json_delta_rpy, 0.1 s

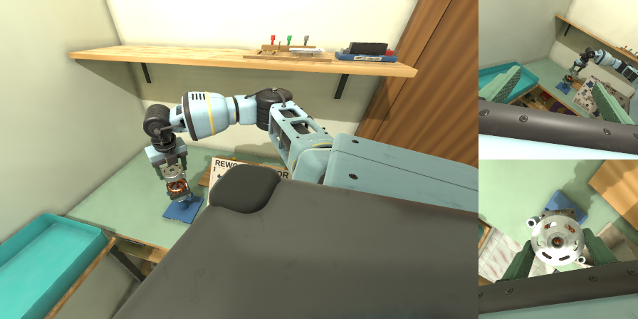R 508 -355 218, 15 -7 -99, -42 -91 0, 73. L 274 349 470, 62 -78 -7, -75 -62 21, 110. Base. Head -61 39. Camera 84 -75 632, 38 -68 -63, -87 -49 0

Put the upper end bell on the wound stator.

{"right": {"position": {"x": 0.0, "y": 0.2, "z": -1.0}, "rotation": {"roll": 0.2, "pitch": 0.7, "yaw": -0.5}, "grip": 0.57}}
